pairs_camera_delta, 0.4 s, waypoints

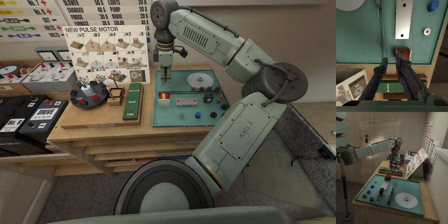R -10 -148 556, -1 62 78, 4 78 -62, 21. Base. Head -3 52. Camera 468, 0 -62 -78

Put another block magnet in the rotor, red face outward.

position x=+151 y=-6 z=+61 rotation rx=+0.1 ry=+0.6 rz=+0.1 | base forward=+0 left=+0 turn_left=+0.0 | head pan=+0.2 tilt=-0.1
